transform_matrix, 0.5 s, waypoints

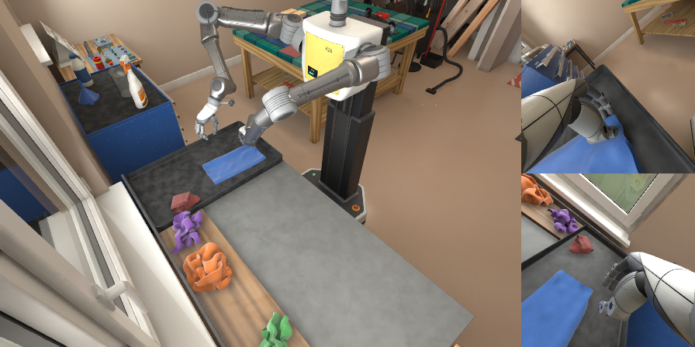R 605 -228 184, 0 0 -100, 100 0 0, 30, tips 15 28 134, 25 74 135, 7 74 135, -11 74 132. L 404 -212 27, 0 -2 -100, 7 100 -2, 23, tips 15 -31 135, 25 -70 136, 6 -70 135, -11 -71 131. Base. Camera 1026 860 1061, -37 -59 -72, -81 59 -7
right matrix: -0.004 1.000 -0.002 0.605 1.000 0.004 -0.003 -0.228 -0.003 -0.002 -1.000 0.184; gripper: 0.030; thumb: 0.015 0.028 0.134; index: 0.025 0.074 0.135; middle: 0.007 0.074 0.135; ring: -0.011 0.074 0.132
left matrix: -0.998 0.068 -0.002 0.404 0.068 0.998 -0.018 -0.212 0.000 -0.018 -1.000 0.027; gripper: 0.023; thumb: 0.015 -0.031 0.135; index: 0.025 -0.070 0.136; middle: 0.006 -0.070 0.135; ring: -0.011 -0.071 0.131
base: 0.000 0.000 0.000

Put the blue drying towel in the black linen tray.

right gripper: 0.031; thumb: 0.014 0.027 0.134; middle: 0.007 0.075 0.135
left matrix: -0.998 0.068 -0.002 0.405 0.068 0.998 -0.018 -0.212 0.001 -0.018 -1.000 0.024; gripper: 0.022; thumb: 0.016 -0.033 0.135; index: 0.025 -0.068 0.136; middle: 0.006 -0.069 0.135; ring: -0.011 -0.069 0.131
